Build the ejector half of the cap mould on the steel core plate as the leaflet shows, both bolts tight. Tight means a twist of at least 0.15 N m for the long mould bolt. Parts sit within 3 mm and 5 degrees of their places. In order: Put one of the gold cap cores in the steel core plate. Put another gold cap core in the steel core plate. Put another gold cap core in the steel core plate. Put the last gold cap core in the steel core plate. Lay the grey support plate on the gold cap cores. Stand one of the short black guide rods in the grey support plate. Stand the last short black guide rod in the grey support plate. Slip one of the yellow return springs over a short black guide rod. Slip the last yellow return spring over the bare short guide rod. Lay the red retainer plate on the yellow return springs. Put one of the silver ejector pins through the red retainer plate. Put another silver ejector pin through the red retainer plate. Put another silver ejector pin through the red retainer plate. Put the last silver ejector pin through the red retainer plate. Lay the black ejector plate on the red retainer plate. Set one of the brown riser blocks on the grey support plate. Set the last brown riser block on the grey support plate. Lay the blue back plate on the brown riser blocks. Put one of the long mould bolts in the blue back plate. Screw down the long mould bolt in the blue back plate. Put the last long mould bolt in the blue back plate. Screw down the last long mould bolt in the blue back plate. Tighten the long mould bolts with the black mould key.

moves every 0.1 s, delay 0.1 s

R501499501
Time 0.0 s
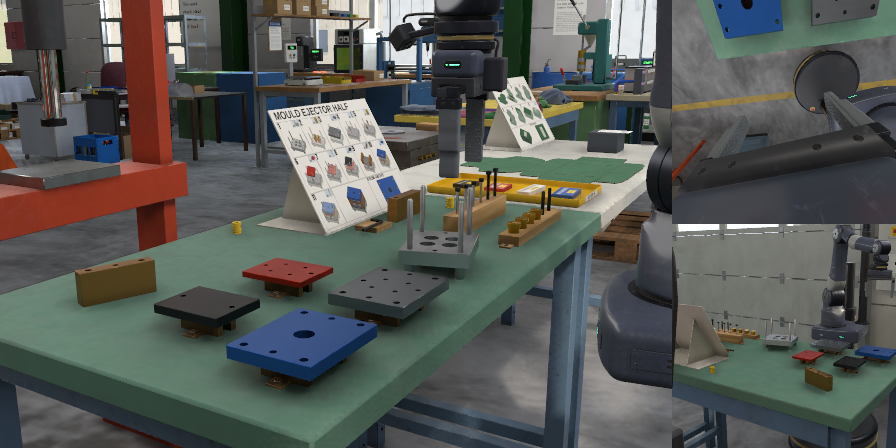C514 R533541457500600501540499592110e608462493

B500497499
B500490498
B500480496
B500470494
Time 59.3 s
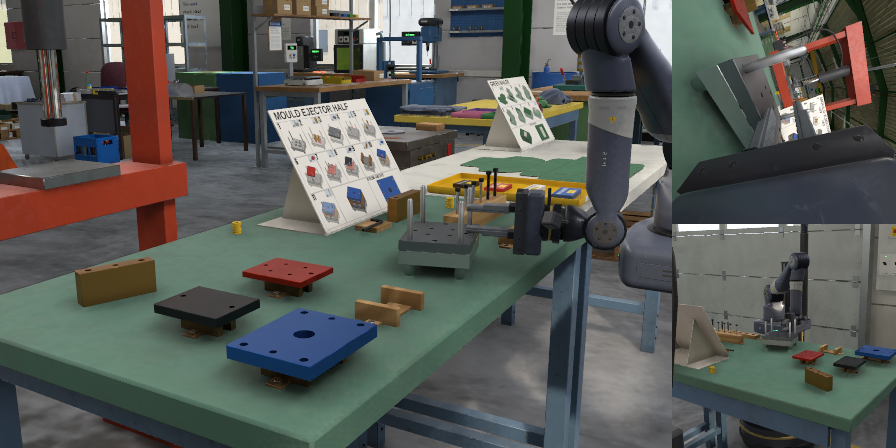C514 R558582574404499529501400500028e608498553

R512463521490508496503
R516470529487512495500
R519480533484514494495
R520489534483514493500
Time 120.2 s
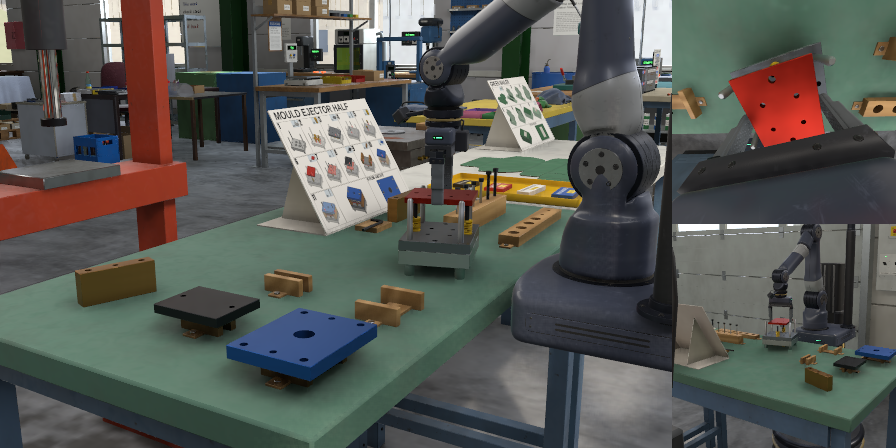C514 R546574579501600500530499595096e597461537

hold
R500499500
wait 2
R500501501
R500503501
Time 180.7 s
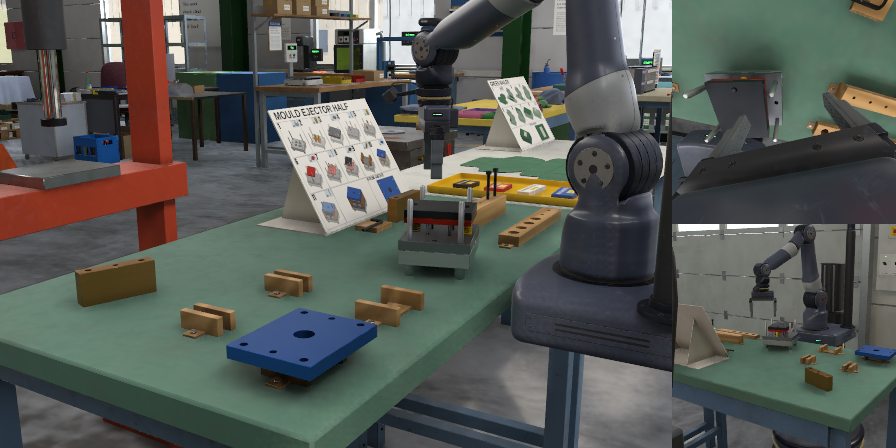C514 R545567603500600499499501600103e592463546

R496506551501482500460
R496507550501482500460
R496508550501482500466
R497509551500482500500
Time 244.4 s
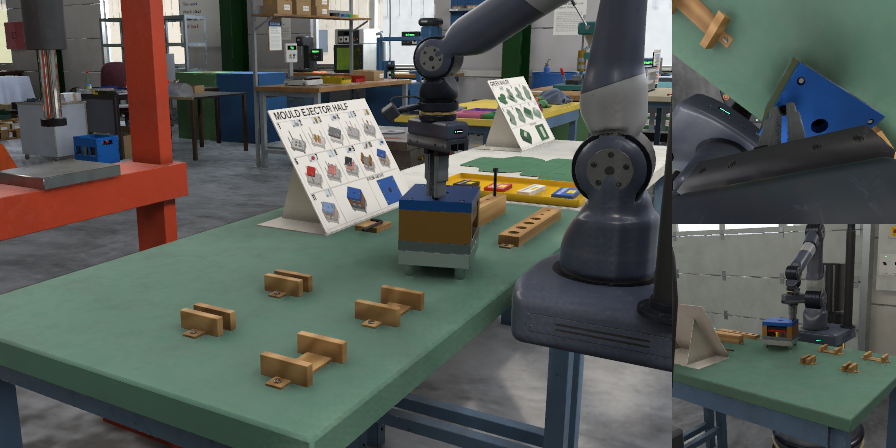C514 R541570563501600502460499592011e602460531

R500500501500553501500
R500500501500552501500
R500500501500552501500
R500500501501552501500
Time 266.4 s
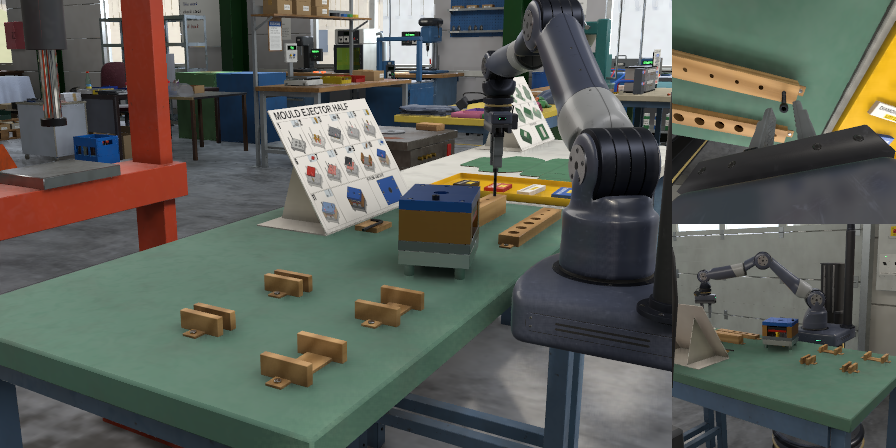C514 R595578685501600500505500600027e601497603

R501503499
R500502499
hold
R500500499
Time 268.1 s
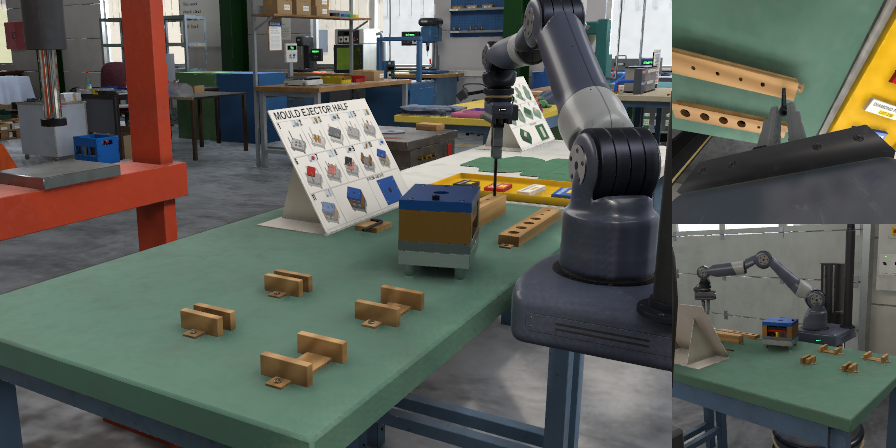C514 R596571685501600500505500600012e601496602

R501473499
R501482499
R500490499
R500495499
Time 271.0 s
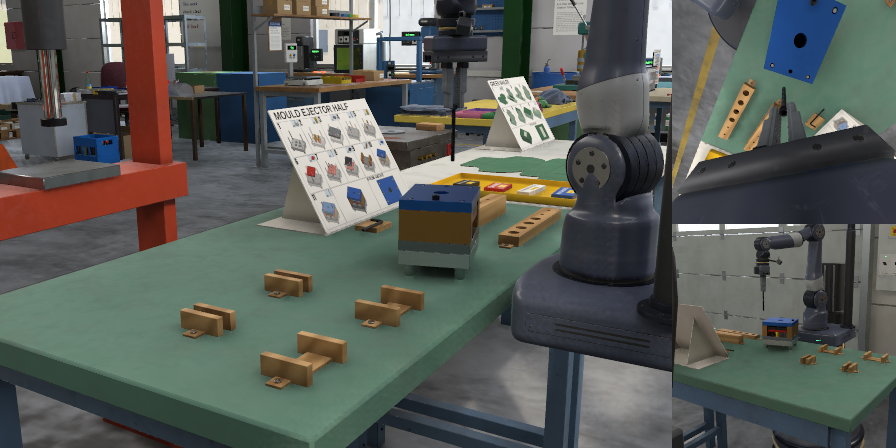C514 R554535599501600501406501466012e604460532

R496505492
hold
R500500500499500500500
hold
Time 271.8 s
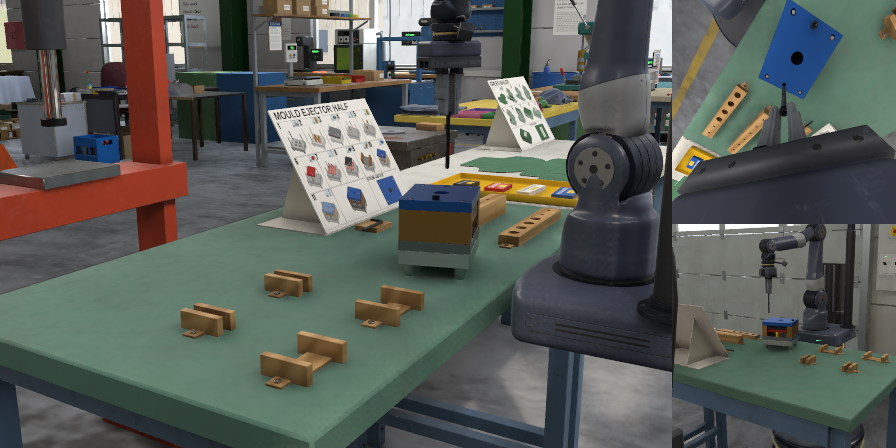C514 R551538594501600500410501456012e605460531

R500518502500500501500
R500513501
R500508500
R501506500
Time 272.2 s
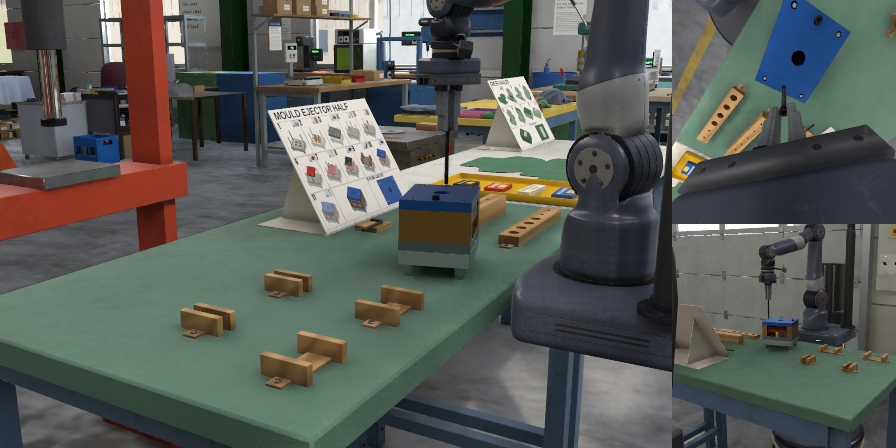C514 R551545595500600500410500456012e603460532

R501505501
hold
R500501500
hold
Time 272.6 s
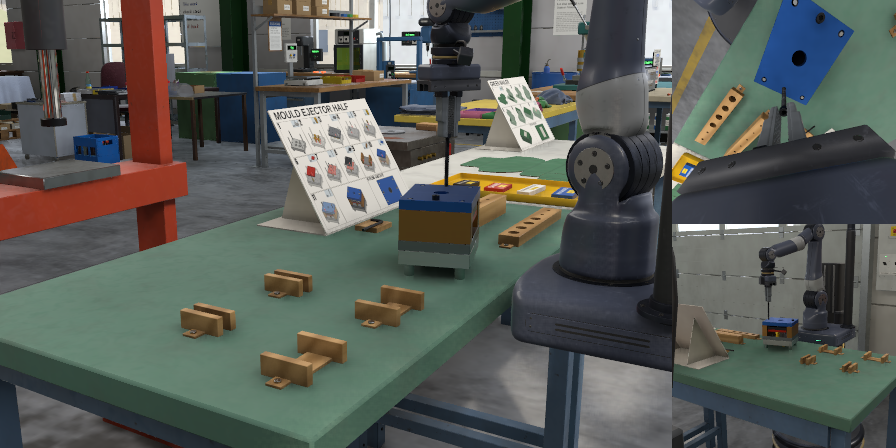C514 R551548595500600500410500456012e603460533

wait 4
R501500501
hold
hold
hold
R500507500
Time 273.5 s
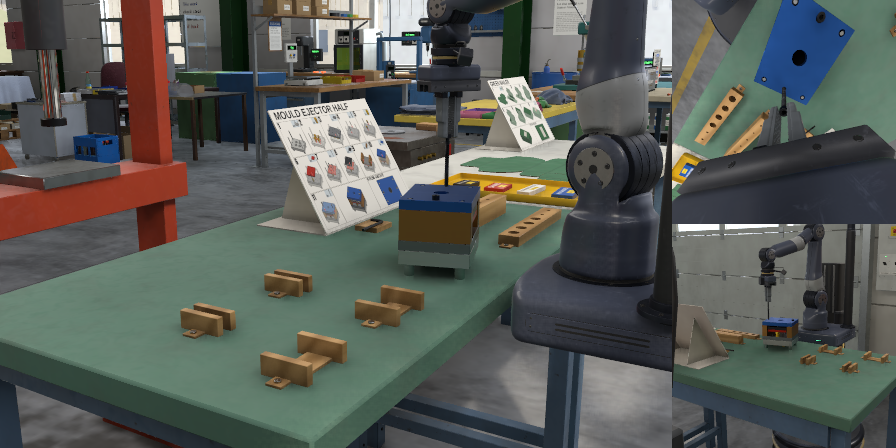C514 R551548595500600500410500456012e603460533

R500516500
R500524500
R501527500
R501529499
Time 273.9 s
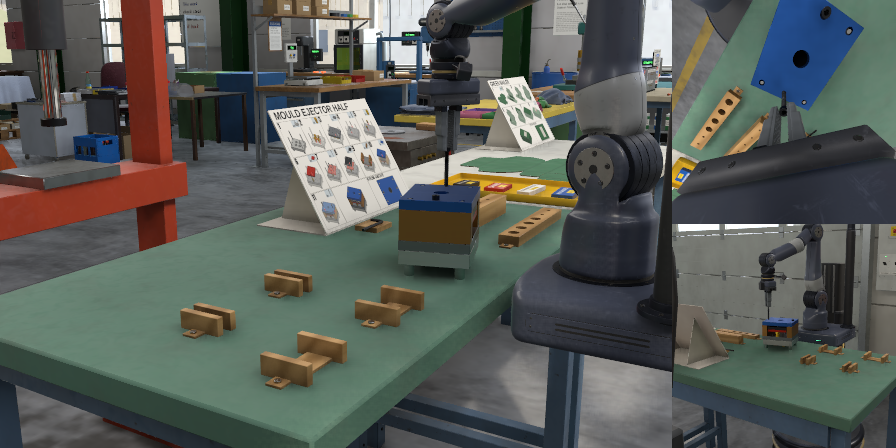C514 R551556595500600500410500456012e601460535

R500528499
R500523500
R501518500
R501511500
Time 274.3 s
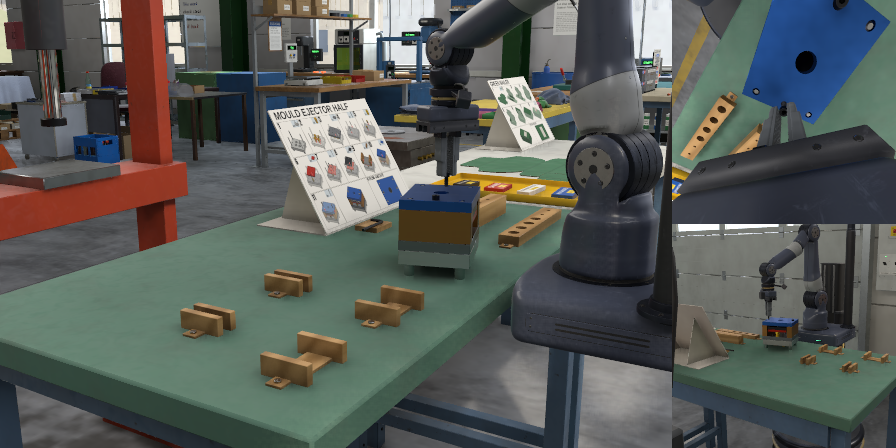C514 R551567595500600500410500456012e597461540

R500507500
R500503500
hold
hold
R501500500500523500500
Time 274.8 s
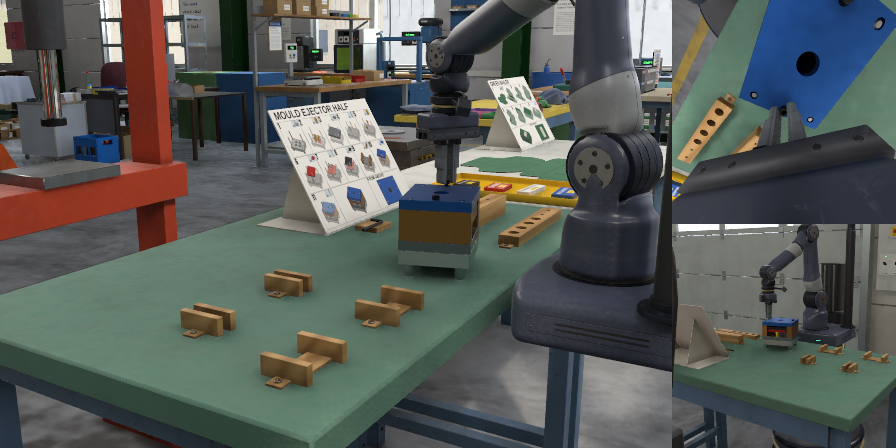C514 R551570594500600500410500456012e596461541

R501500500500546500500
R501501500500555500500
R501501500499556500500
R501500500499555500500
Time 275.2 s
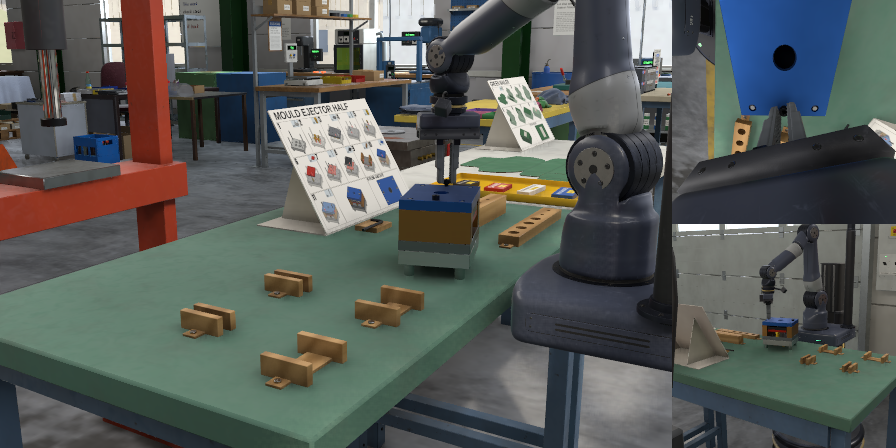C514 R551570594500600500400500509012e596461541

R501500500500556500500
R500500500500555499500
R500500500499556500500
R500500500500555500500
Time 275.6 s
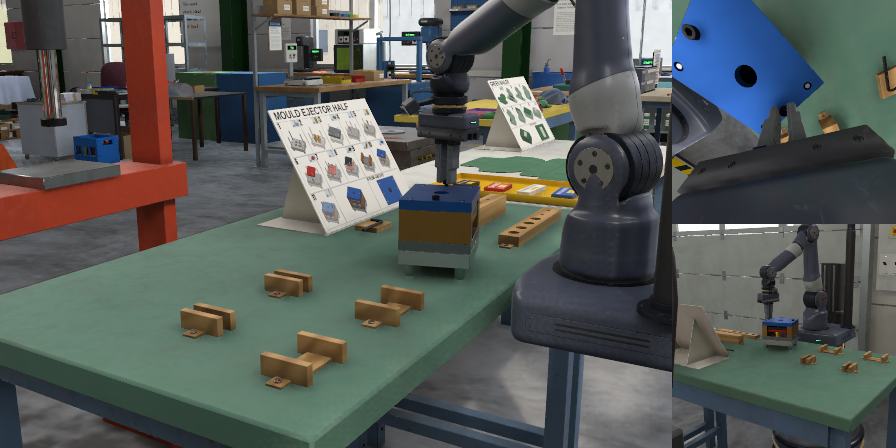C514 R551570594500600500440500580012e596462541

R500500500500555500500
R500500500500556500500
R500500500499557500500
R500500500499556500500
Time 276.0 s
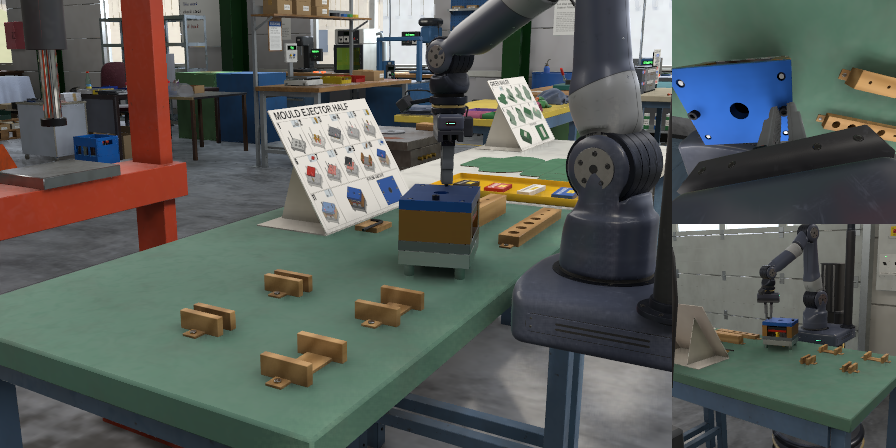C514 R551570594500600500517500598012e596462541

R500500501500555500500
R500500501500556500500
R500500501500555500500
R500500501500555500500
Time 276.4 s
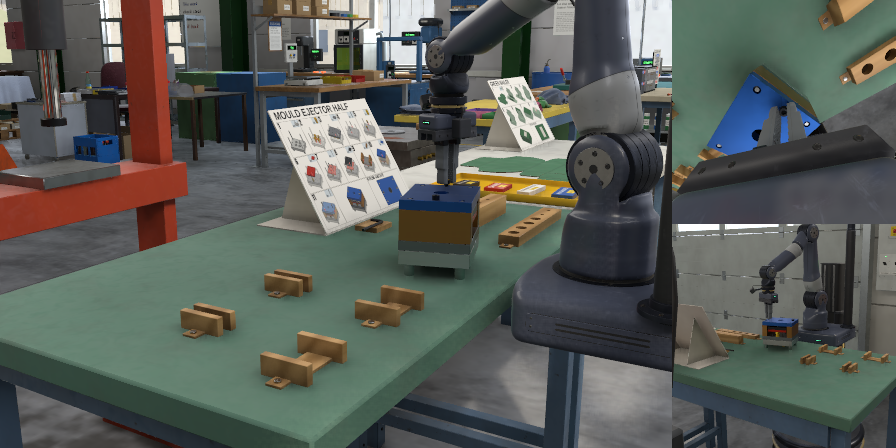C514 R551570594500600500585500553012e596462542

R501500501500556500500
R501500501500556500500
R501500501500556500500
R501500501500556500500
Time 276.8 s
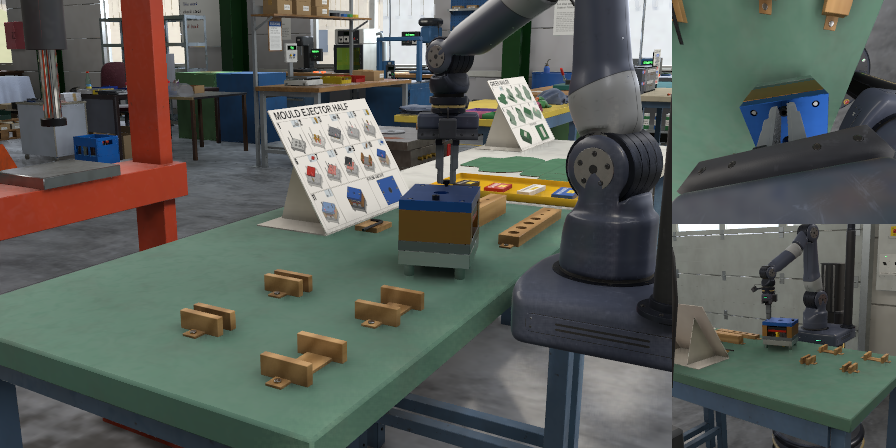C514 R551570594500600500596500473012e596462542

R501500501500555500500
R501500501500555500500
R501500501500555499500
R501500500500555499500
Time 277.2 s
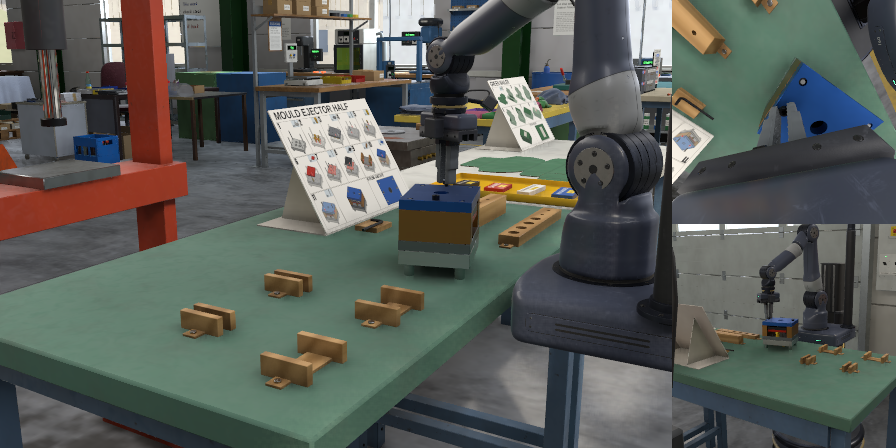C514 R551570594500600500544500410012e596462541

R501500500500555500500
R501500500500556500500
R501501500500552500515
R501501500500533500506
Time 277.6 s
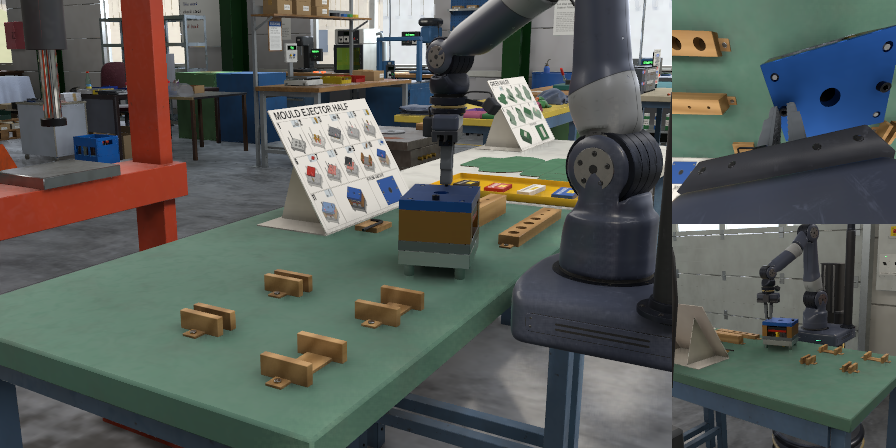C514 R551570594500600500465500406012e596462541

R501500500500511500500
R500499500500502500500
R500499500500497500500
R500500500500478500500
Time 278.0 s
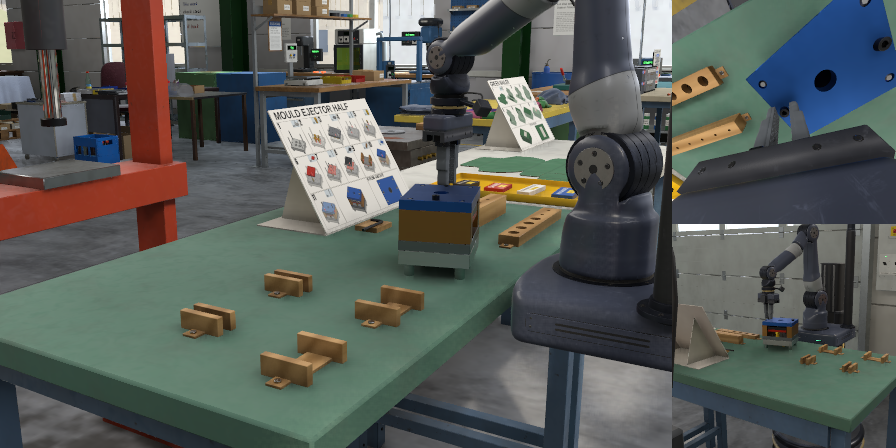C514 R551570594500600500438500421018e596462541

R500500500500458500500
R500500500500449500500
R501500500500448500500
R501500501500448500500
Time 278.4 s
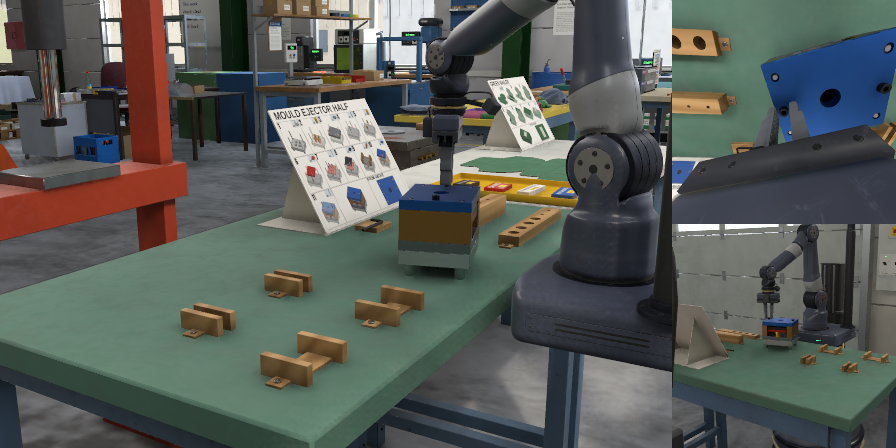C514 R551570594500600500485500401018e596462542

R501500501500448500500
R500500500500447500500
R500499499500448500500
R500499500500447500500
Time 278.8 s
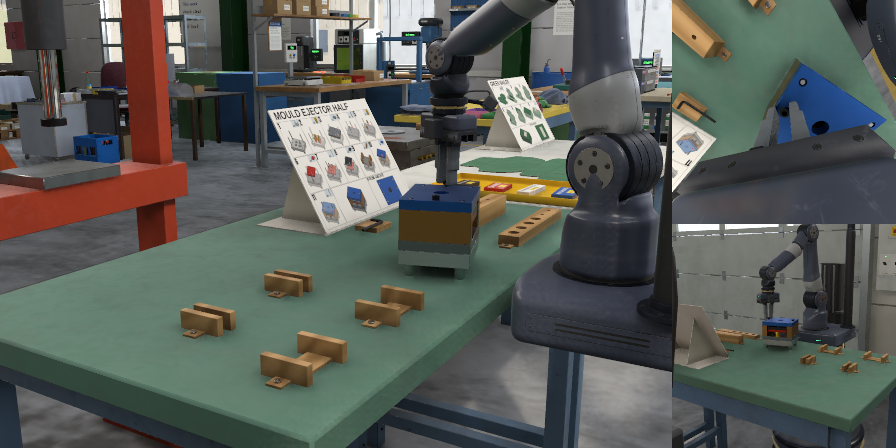C514 R551570595500600500559500419018e595462542

R501500500500448500500
R501500500500449500500
R500500500500448500500
R500499500500447500500
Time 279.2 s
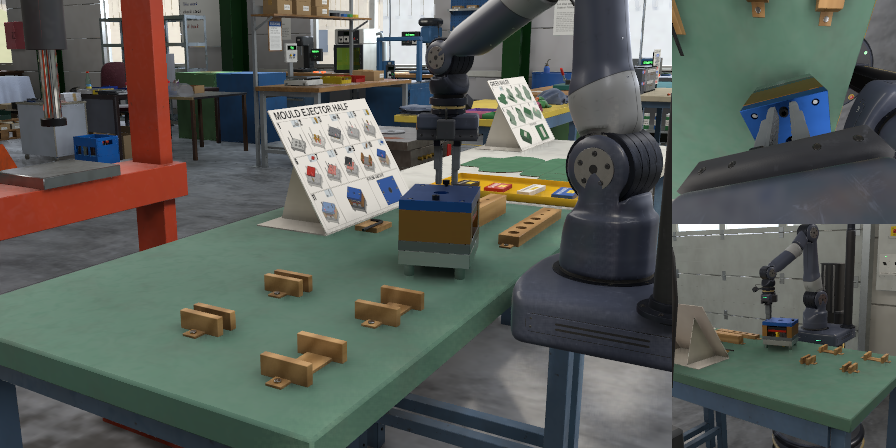C514 R551570594500600500599500484018e596462542

R500500500500447500500
R501500500500448500500
R501500500500448500500
R500499500500449500500
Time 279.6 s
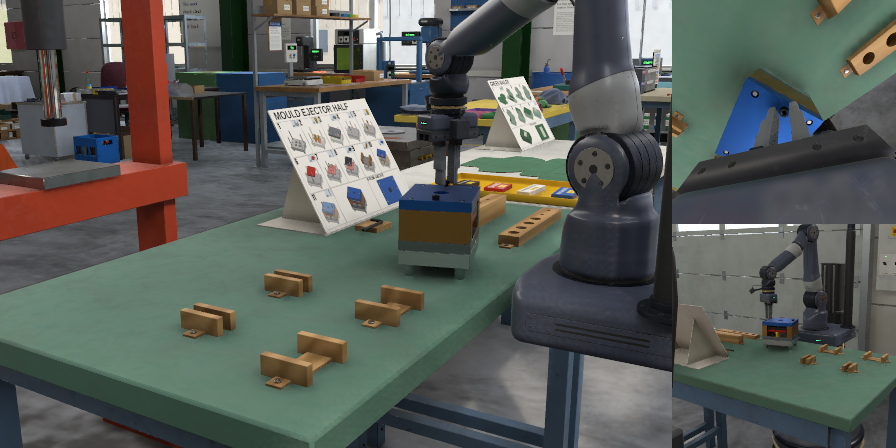C514 R551570594500600500581500559018e596462542

R500500500500448500500
R500500500500447500500
R501500500500447500500
R501499500500448500500
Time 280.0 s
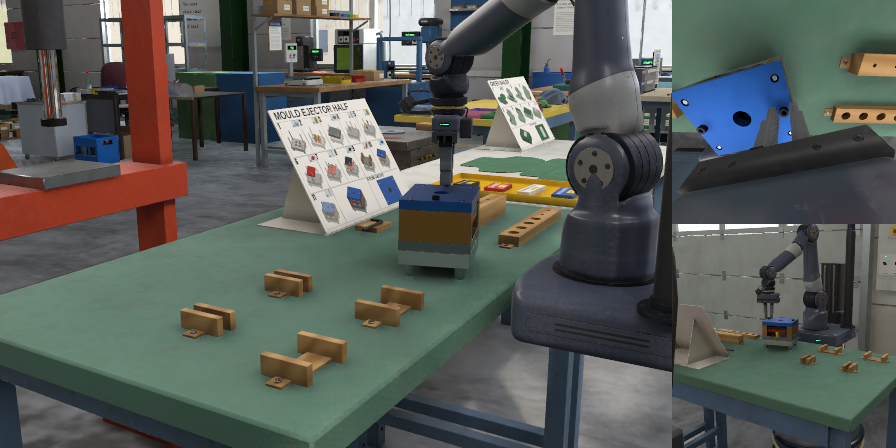C514 R551570594500600500516500599018e596462542

R501500500500448500500
R500500500500447500500
R500500500500447500500
R500499500500448500500
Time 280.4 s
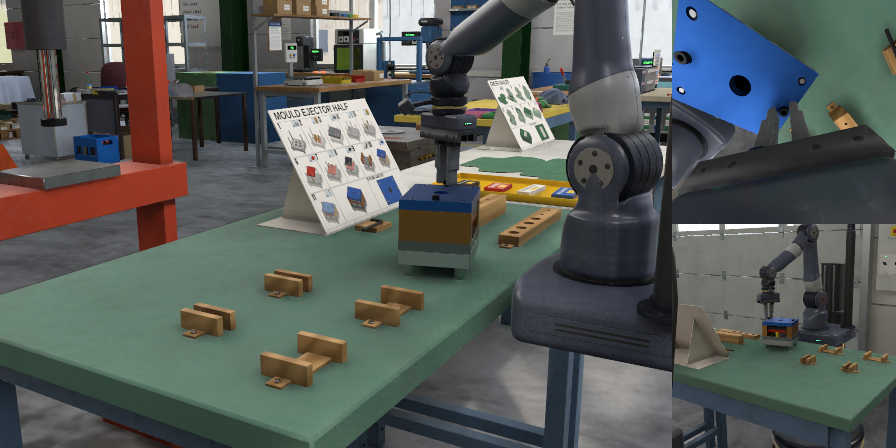C514 R551570594500600500441500581018e595462542

R501500500500448500500
R501500500500447501500
R500500500500449501500
R500499501500449500500
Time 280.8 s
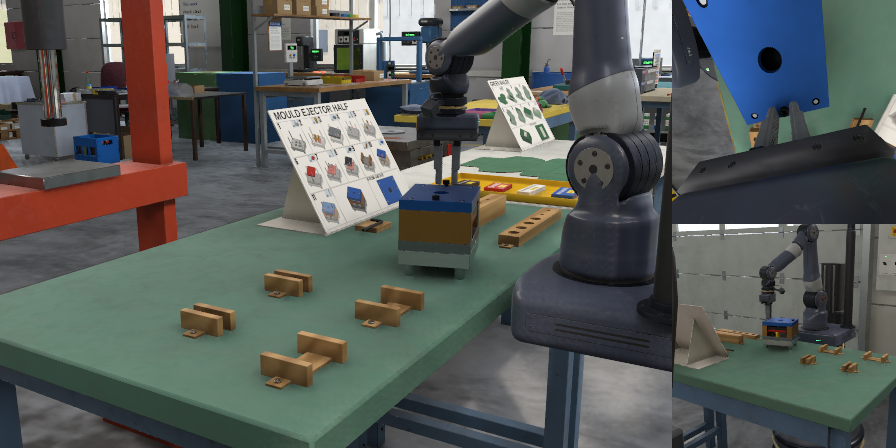C514 R551570594500600500401500516018e596462542

R500500501500450500500
R501500500500469500500
R501500500500488500500
hold
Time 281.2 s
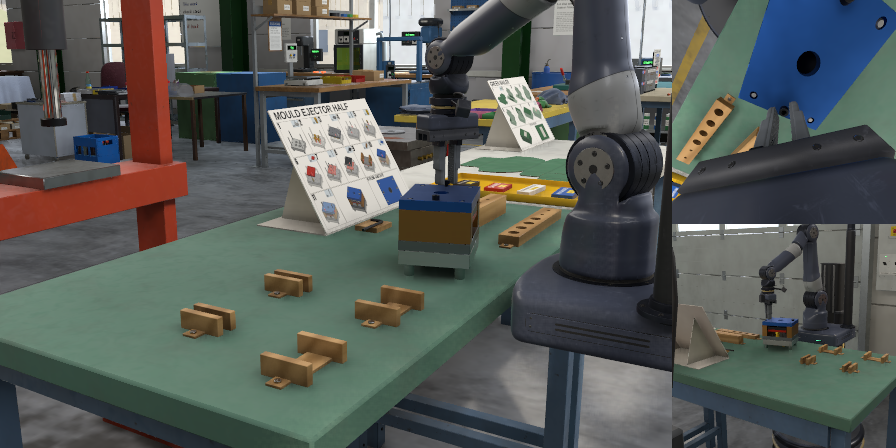C514 R551570595500600500411500454018e595462542

R500500500500500500482
hold
hold
hold
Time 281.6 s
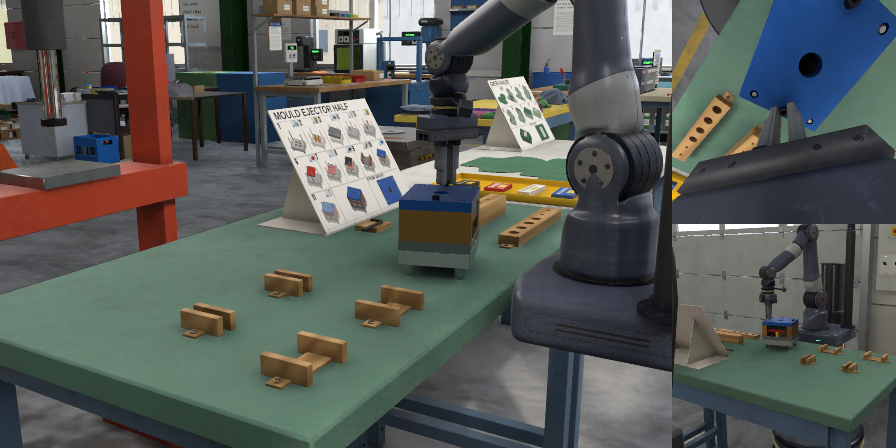C514 R551570594500600500412500452012e595462542

hold
hold
R501499500500522500500
R501499500500544500500
R501499500500552500500
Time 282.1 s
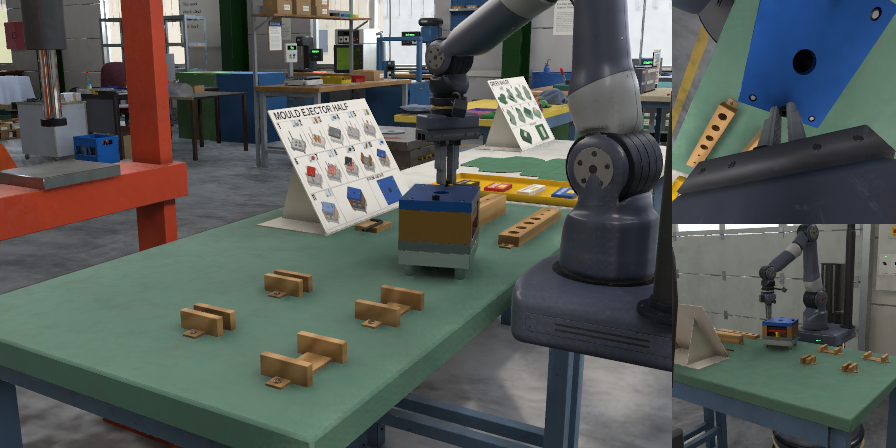C514 R551570595500600500404500473011e595462542

R501499500500551500500
R501499500500552500500
R501499500500553500500
R500499500500553500500
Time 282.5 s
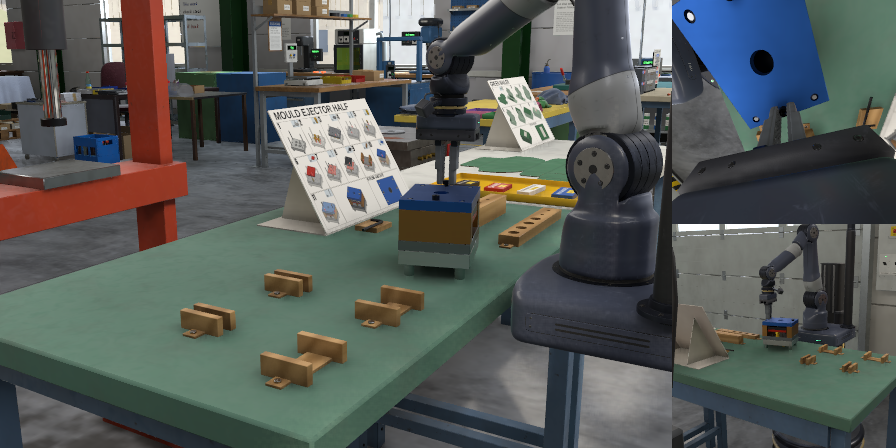C514 R551570595500600500413500548011e596462542

R500499500500552499500
R500499500500552500500
R500499500500553500500
R500499500500552500500
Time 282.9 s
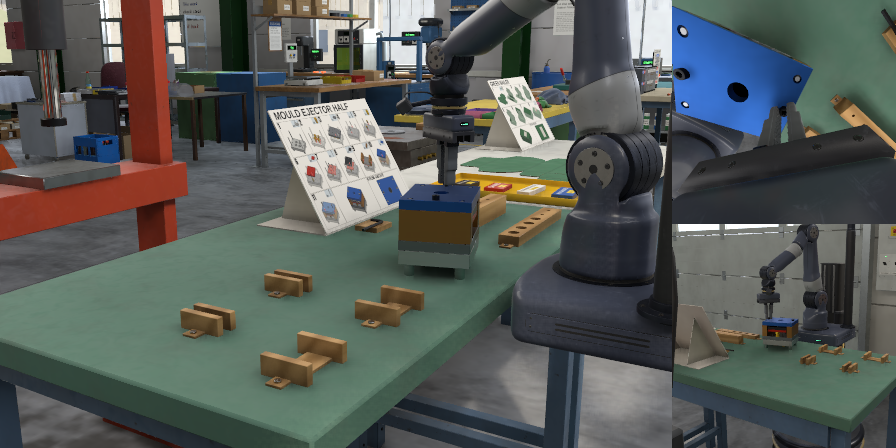C514 R551570594500600500473500596011e596462542

R500499500500552500500
R500499500500552500500
R500499500500552500500
R500499501500551500500
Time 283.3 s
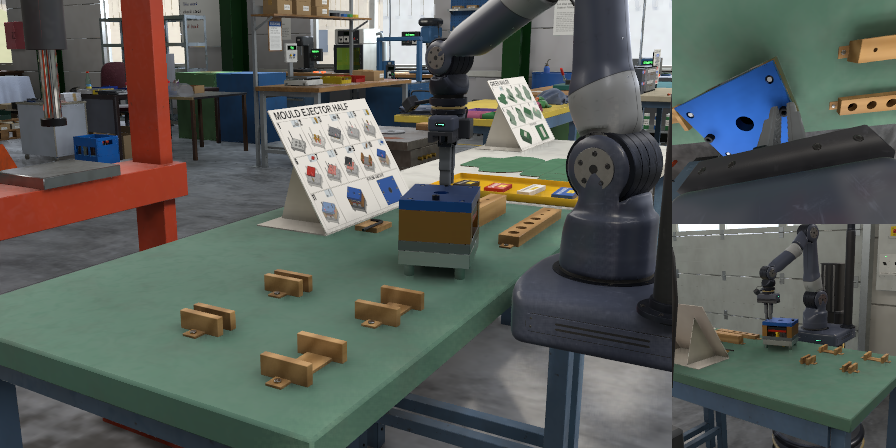C514 R551570594501600500548500588011e595462542

R500499501500552500500
R500499501500552501500
R500499501500553501500
R500499501500553500500
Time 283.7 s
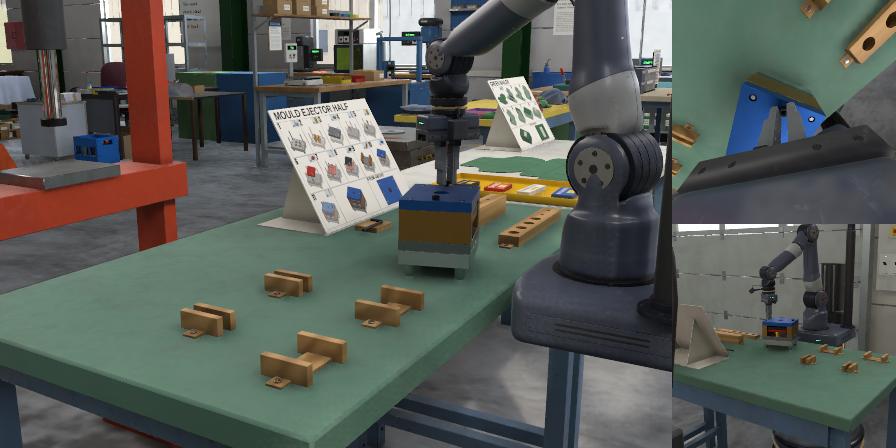C514 R551570594500600500596500529011e595462542

R501499501500553500500
R501499501500552500500
R501499501500552500500
R501499501500552500500
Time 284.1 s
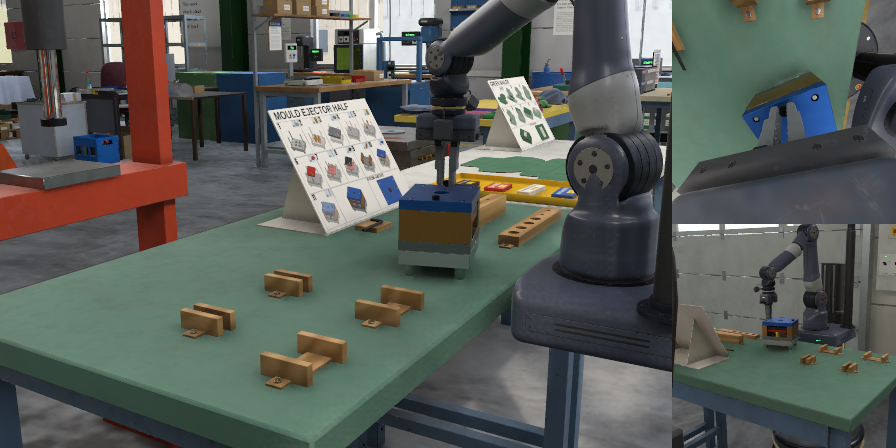C514 R551570594500600500588500452011e595462542

R501499501500552500500
R501499501500553499500
R501499501500553499500
R501499501500553500500
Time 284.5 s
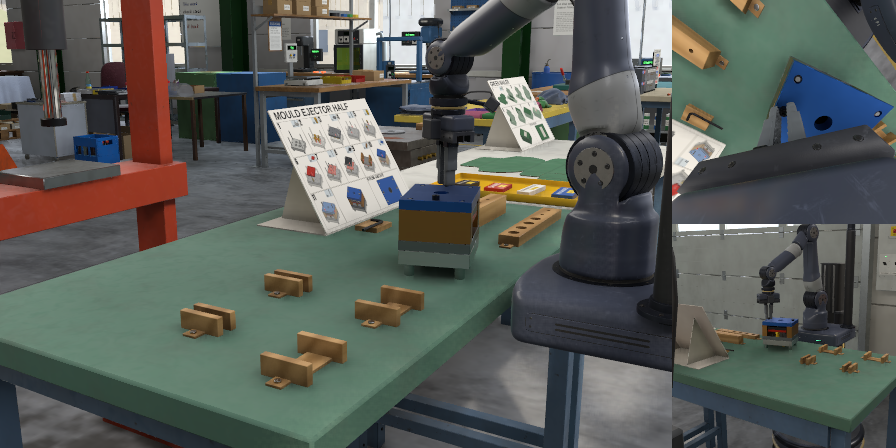C514 R551570594500600500529500404011e595462542

R501498501500553500500
R501498501500553500500
R501498500500548499514
R501498500500531499507
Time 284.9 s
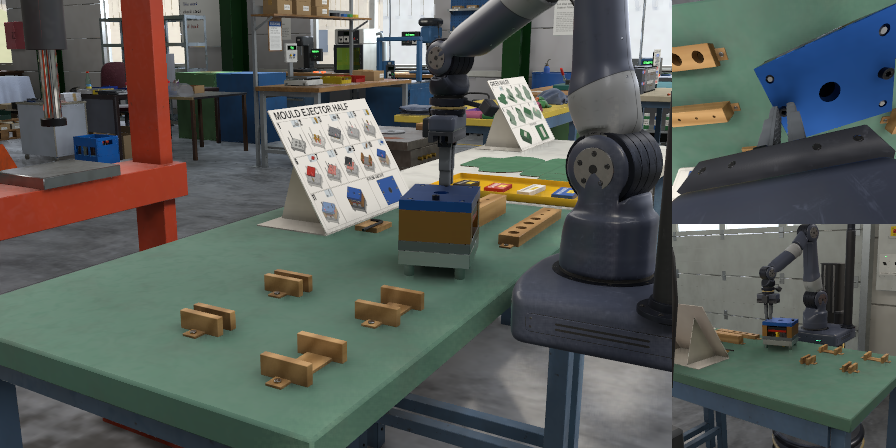C514 R551570594500600500454500411011e595462542

hold
R501500500
R500500500500496500500
R500500500500479500500
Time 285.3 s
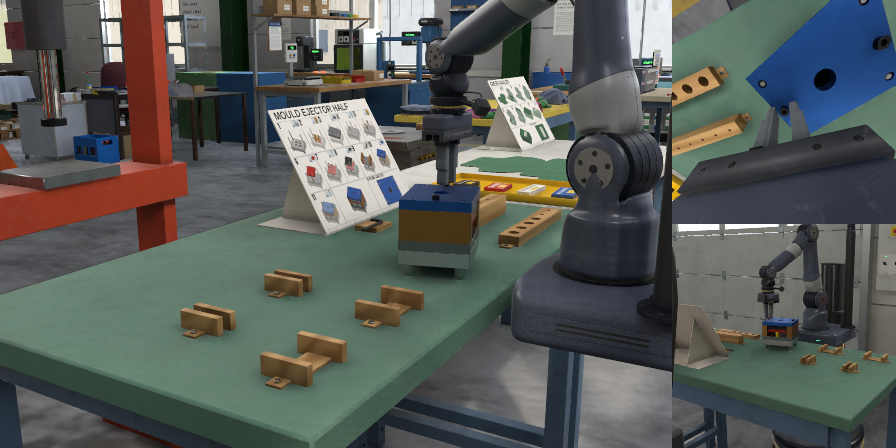C514 R551570595501600500439500421018e595462542

R501500500500459501500
R501500500500450501500
R501500500500448500500
R500500500500448500500
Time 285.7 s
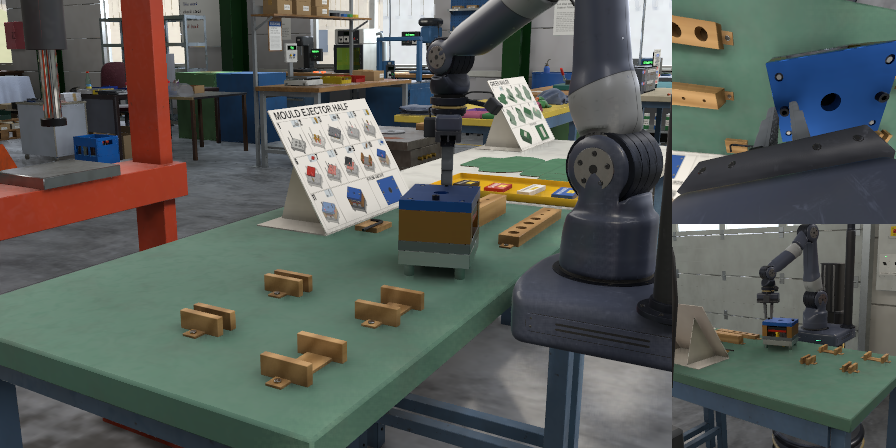C514 R551570595500600500494500400018e596462542

R500500500500448500500
R500499500500447500500
R501499500500448500500
R501500500500447500500
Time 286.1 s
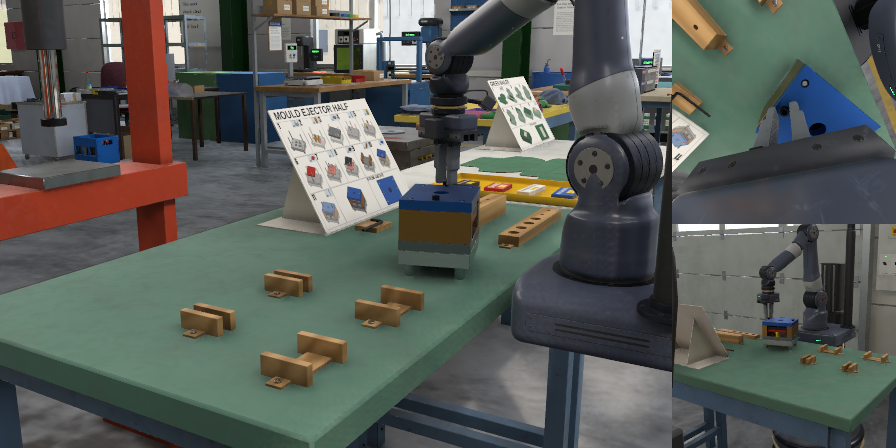C514 R551570594500600500566500425018e595462542

R500500500500448501500
R500500500500449501500
R501499500500448500500
R501499500500448500500
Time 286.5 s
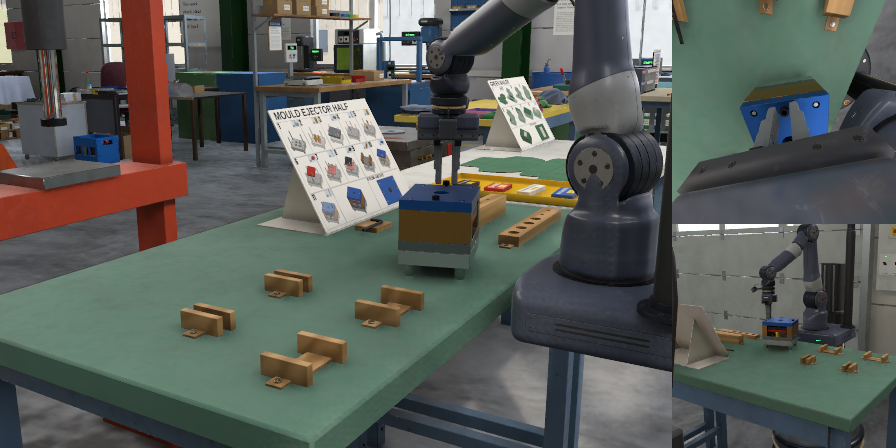C514 R551570594500600500600500493018e596462542

R500500500500447500500
R500500500500448500500
R500500500500447500500
R501499500500447500500
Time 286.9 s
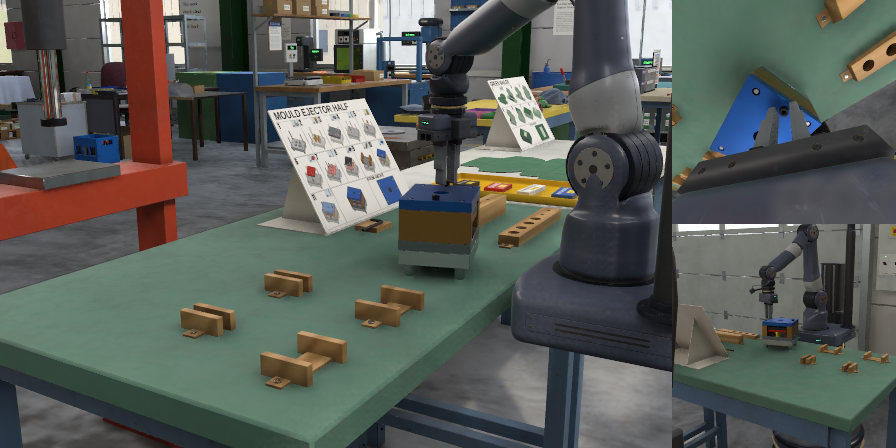C514 R551570594500600500575500566018e595462542

R501499500500449500500
R500500500500448501500
R500500500500448501500
R501500500501448500500
